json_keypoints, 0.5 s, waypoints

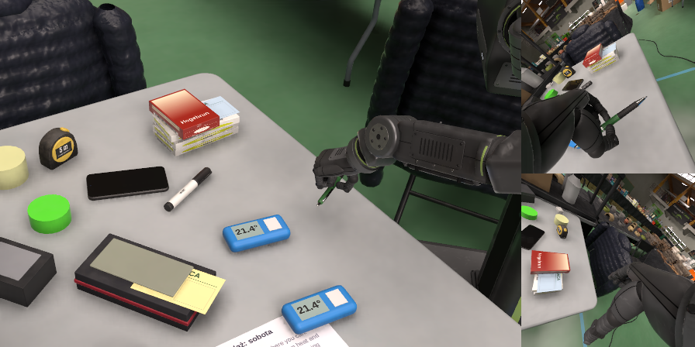R 566 -47 301, 0 0 -100, 100 0 0, 81, tips 13 -10 103, 18 89 104, 3 89 105, -11 90 102, -24 88 86. L 367 290 59, -4 -12 -99, -95 32 0, 1, tips 14 -29 90, 16 -48 91, 5 -36 57, -8 -35 50, -18 -34 45. Camera 378 1234 817, 10 -78 -62, -98 -17 6
{"right": {"points": [566.3, -46.9, 420.8, 515.8, -47.0, 300.8, 616.4, -47.0, 300.7], "thumb": [12.5, -10.3, 103.3], "index": [17.8, 89.0, 104.3], "middle": [3.3, 89.5, 105.3], "ring": [-10.6, 89.9, 102.2], "little": [-23.7, 87.8, 85.8]}, "left": {"points": [372.0, 304.5, 178.4, 357.6, 293.0, 59.4, 377.1, 286.5, 59.4], "thumb": [14.5, -28.9, 89.8], "index": [15.6, -47.9, 90.9], "middle": [5.2, -36.4, 57.0], "ring": [-8.1, -35.2, 49.9], "little": [-18.1, -34.2, 45.2]}}

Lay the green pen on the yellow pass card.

{"right": {"points": [566.1, -47.0, 420.8, 515.7, -46.9, 300.9, 616.3, -46.9, 300.8]}, "left": {"points": [396.8, 339.2, 188.9, 385.4, 325.2, 69.9, 405.3, 322.9, 69.9], "thumb": [14.8, -30.9, 88.9], "index": [16.4, -45.2, 89.7], "middle": [5.2, -36.4, 57.3], "little": [-17.9, -34.2, 45.3]}}
